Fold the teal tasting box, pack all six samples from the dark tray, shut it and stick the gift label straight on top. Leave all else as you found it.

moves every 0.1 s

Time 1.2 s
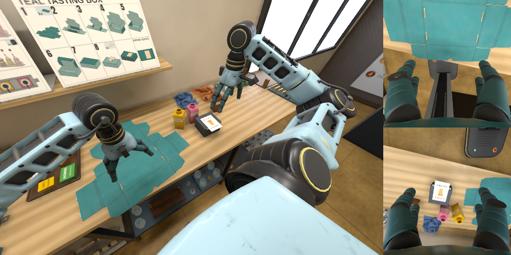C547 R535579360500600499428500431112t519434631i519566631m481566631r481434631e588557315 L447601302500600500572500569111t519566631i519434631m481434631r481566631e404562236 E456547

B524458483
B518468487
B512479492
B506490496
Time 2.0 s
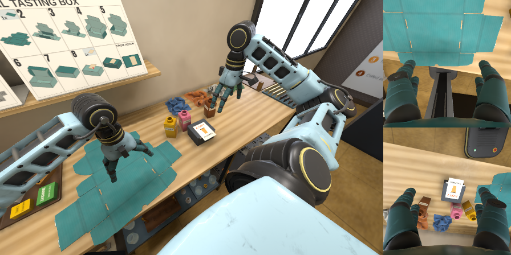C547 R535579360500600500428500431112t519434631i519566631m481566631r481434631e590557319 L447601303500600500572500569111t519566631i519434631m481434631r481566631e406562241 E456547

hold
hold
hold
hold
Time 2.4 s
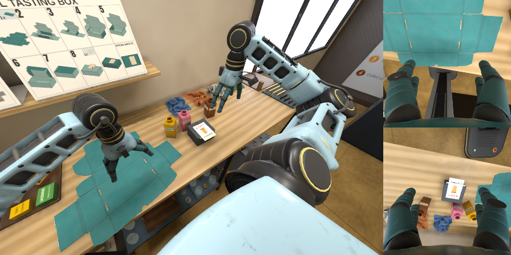C547 R535579360500600500428500431112t519434631i519566631m481566631r481434631e590557318 L447601303500600500572500569111t519566631i519434631m481434631r481566631e406562240 E456547

E507499
E528497
E561495
E595492
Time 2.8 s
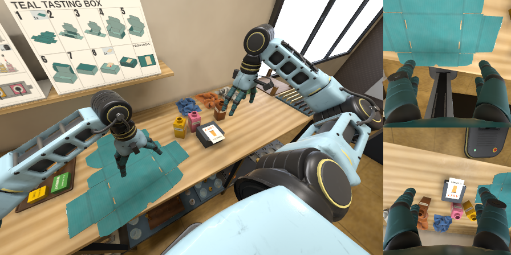C546 R552579354500600500419500441112t519434631i519566631m481566631r481434631e601557305 L458601309500600500581500559111t519566631i519434631m481434631r481566631e408562253 E464546

E619490
E626489
E615490
E587492
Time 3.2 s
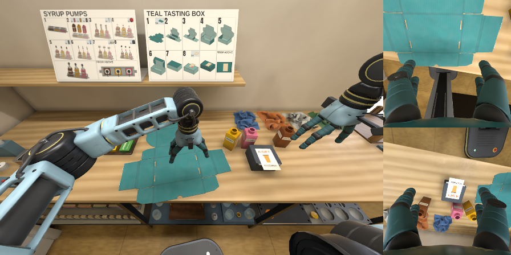C544 R605580312500600500401500487112t519434631i519566631m481566631r481434631e625558246 L501602318500600500599500513111t519566631i519434631m481434631r481566631e430563293 E493544

hold
hold
hold
hold
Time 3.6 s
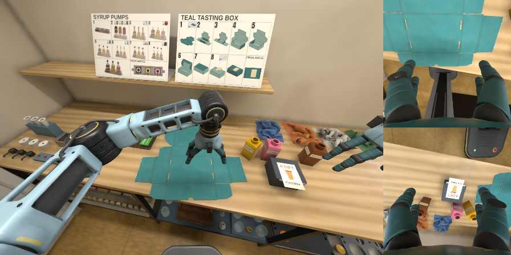C543 R615580298500600500400500500112t519434631i519566631m481566631r481434631e626558230 L512603317500600500600500500111t519566631i519434631m481434631r481566631e439563301 E500543

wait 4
R499500499
R498501500
R496502500500500501500
R494503501500500502500
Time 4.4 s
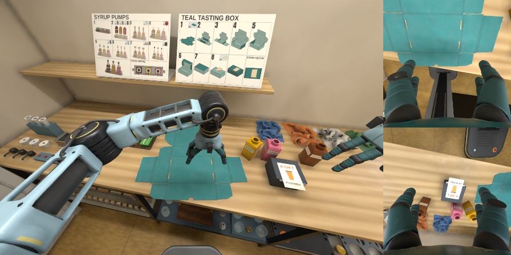C543 R615581299499600500400499500112t519434631i519566631m481566631r481434631e626558230 L512603317500600500600500500111t519566631i519434631m481434631r481566631e439563301 E500543

R493504502501500502500e499504502
R491505502501501503500e499507503
R489507503501501503500e499510505
R487508504501500504500e499508506
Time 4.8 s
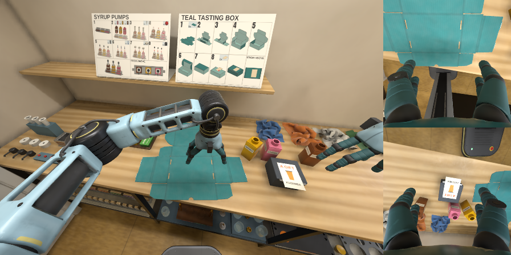C543 R612583300496600500400496501112t519434631i519566631m481566631r481434631e626560231 L512603317500600500600500500111t519566631i519434631m481434631r481566631e439563301 E500543

R485509506501500504500e499508507
R483509507501499505500e499508508
R480509508501499505500e500508507
R478509508501499506500e499508510
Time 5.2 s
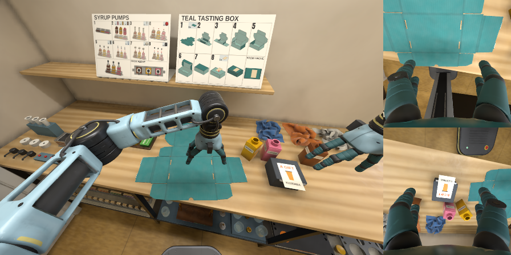C543 R606586302491600501400491500112t519434631i519566631m481566631r481434631e626563233 L512603317500600500600500500111t519566631i519434631m481434631r481566631e439563301 E500543

R475509509501499506500e499508511
R473508510501498506500e498509514
R471509510501498505500e498508514
R469507511501497505500e498507516
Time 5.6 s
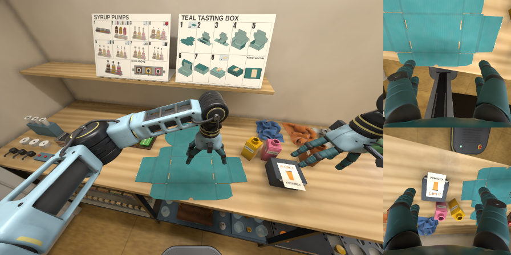C543 R598590306485599501401485498112t519434631i519566631m481566631r481434631e625565237 L512603317500600500600500500111t519566631i519434631m481434631r481566631e439564301 E500543

R467506511501497505500e498504517
R466505510501496504500e497505519
R465504509501496503500e497502519
R465503508501496502500e497501519
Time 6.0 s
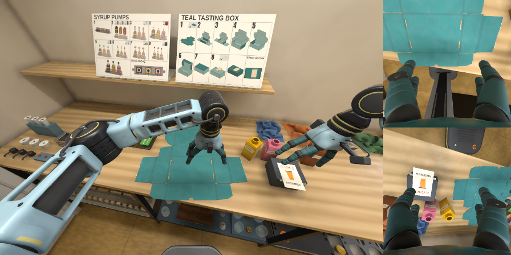C543 R587592310481598501402481494112t519434631i519566631m481566631r481434631e625566243 L512603317500600500600500500111t519566631i519434631m481434631r481566631e439563301 E500543

R465502508501496502500e497498519
R467501507501496501500e497495519
R469500505500496500500e497490519
R471500503500497499500e498487516
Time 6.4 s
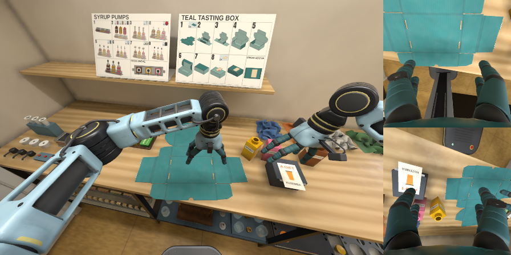C543 R576592312481598500402481489112t519434631i519566631m481566631r481434631e624565250 L512603317500600500600500500111t519566631i519434631m481434631r481566631e439563301 E500543

R474500501500498498500e497485516
R478500500500498497500e498485513
R482500499500499496500e498483512
R486500499500500496500e498481509 Le501501500
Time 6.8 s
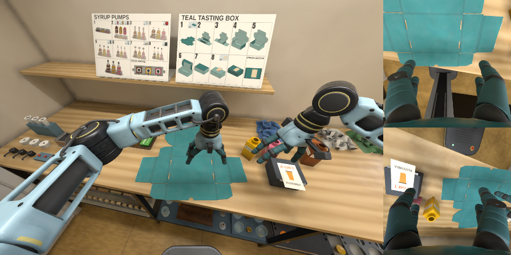C543 R569593313485599500402485488112t519434631i519566631m481566631r481434631e623560254 L512603317500600500600500500111t519566631i519434631m481434631r481566631e439563301 E500543

R489500498500501495500e498481507 Le501501500
R493500497500502495500e498481505 Le500501500
R496501497500502495500e498482503
R498501497500503495500e498483502
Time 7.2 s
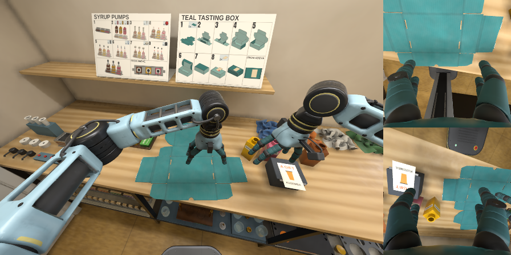C543 R567593312491600500401491490112t519434631i519566631m481566631r481434631e622554256 L512603317500600500600500500111t519566631i519434631m481434631r481566631e439564301 E500543

R500501497500503495500e499483500
R502500496500504495500e499484499
R503500496500504496500e499486498
R504500496500504496500e499488498
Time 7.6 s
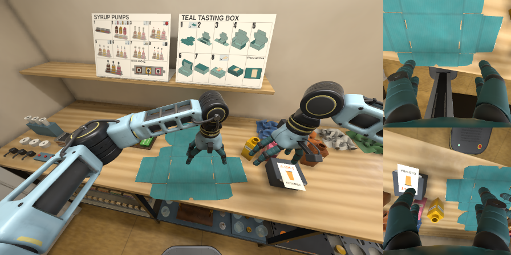C543 R568594311496600500400496494112t519434631i519566631m481566631r481434631e622548256 L512603317500600500600500500111t519566631i519434631m481434631r481566631e439563301 E500543

R504500497500504497500e499489498
R504500497500504497500e499490498
R503500497e499491498
R503500497500503498500e499492498
